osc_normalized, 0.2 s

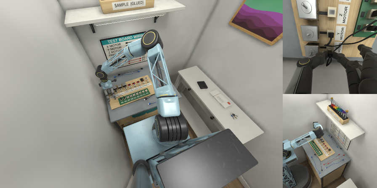R 646 285 65, -6 4 -100, -100 -4 6, 3, tips 0 -15 175, 30 95 176, 0 12 178, -30 95 176. Base. Camera 5 178 901, 50 -20 -84, -37 -93 0

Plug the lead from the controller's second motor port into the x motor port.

[-0.004, 0.006, -0.022, 0.000, 0.000, 0.000, 1.00, 0.000, 0.000, 0.000, 0.000, 0.000, 0.000, 0.000, 0.000, 0.000, 0.000, 0.000, 0.000, 0.000, 0.000, 0.000]
